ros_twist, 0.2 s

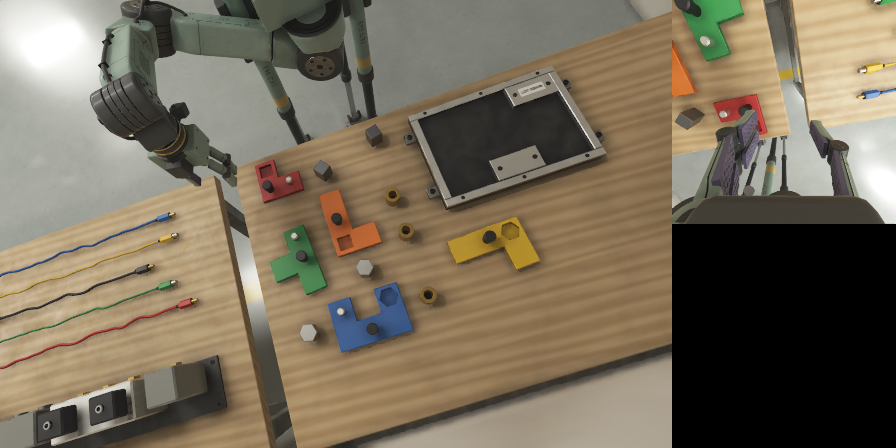R 453 -320 136, 0 0 -100, -31 -95 0, 66. Base. Camera 875 -111 769, -33 -3 -94, 38 91 -16

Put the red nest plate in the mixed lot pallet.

twist: {linear: {x: 0.018, y: 0.067, z: -0.024}, angular: {x: 0.00, y: -0.04, z: -0.57}}
gripper: {position: 0.051}
cmd_vel: {linear: {x: 0.000, y: 0.000}, angular: {z: 0.00}}
